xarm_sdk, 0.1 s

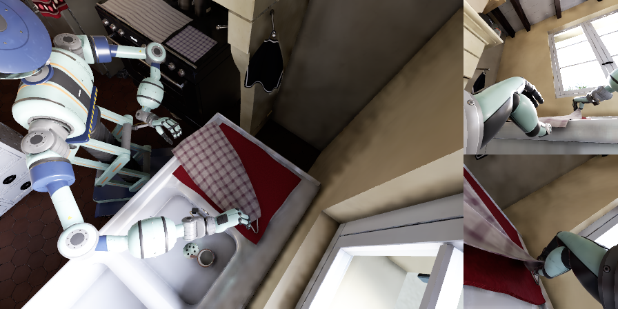R 708 -518 960, 69 -20 -70, 72 33 61, 0, tips 16 40 125, 22 52 126, 3 49 125, -12 47 122. L 431 -114 942, 53 -79 -30, -52 -3 -85, 46, tips 15 -16 124, 21 -78 125, 4 -78 125, -13 -78 122. Camera 607 -625 1842, 8 41 -91, 99 -12 4
right.set_servo_cartesian([708.1, -518.3, 959.5, 138.6, 21.7, 96.9])
right.set_gripper_position(0)
right.move_thumb(16.1, 39.6, 125.4)
right.move_index(21.6, 52.1, 126.2)
right.move_middle(3.3, 49.0, 124.6)
right.move_ring(-12.3, 47.2, 121.9)
left.set_servo_cartesian([430.5, -113.5, 942.4, -109.3, -25.2, -137.8])
left.set_gripper_position(409)
left.move_thumb(15.3, -16.5, 124.5)
left.move_index(20.7, -77.7, 125.2)
left.move_middle(3.8, -77.7, 125.2)
left.move_ring(-12.6, -77.7, 121.8)

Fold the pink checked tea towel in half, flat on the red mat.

right.set_servo_cartesian([708.3, -518.6, 959.2, 138.6, 21.7, 96.9])
right.set_gripper_position(4)
right.move_thumb(19.0, 74.6, 107.9)
right.move_index(18.5, 30.2, 115.5)
right.move_middle(4.4, 41.7, 120.5)
left.set_servo_cartesian([436.1, -135.5, 933.2, -102.3, -25.0, -140.9])
left.move_thumb(15.3, -16.6, 124.5)
left.move_index(20.6, -77.9, 125.4)
left.move_middle(3.8, -77.8, 125.2)
left.move_ring(-12.6, -77.8, 121.8)
